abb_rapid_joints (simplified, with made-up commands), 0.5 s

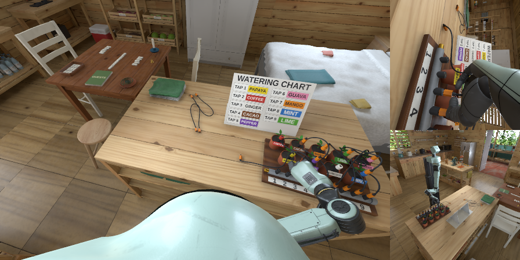R joints 62 11 111 52 -89 -111, 487 -382 912, 58 -47 -67, 66 75 5, 12, tips 22 35 129, 23 79 131, 8 53 89, -14 48 80. Torso joints 602. Base. Camera 102 18 1575, 59 15 -79, 25 -97 0
MoveAbsJ [61.6,11.4,110.7,52.3,-88.8,-110.5], v10, fine, tool0;
g_MoveTo 11.8;
Set_thumb [22.2,34.7,128.7];
Set_index [23.2,78.6,130.6];
Set_middle [7.8,52.6,89.3];
Set_ring [-13.6,48.3,80.0];
Set_torso [602.1];
Set_base [0.0,0.0,0.0];

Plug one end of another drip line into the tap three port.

MoveAbsJ [61.8,11.5,111.0,52.4,-89.2,-110.2], v10, fine, tool0;
g_MoveTo 2.6;
Set_thumb [22.2,39.6,128.8];
Set_index [24.1,69.1,130.7];
Set_middle [8.3,52.4,89.0];
Set_ring [-13.6,48.3,80.2];
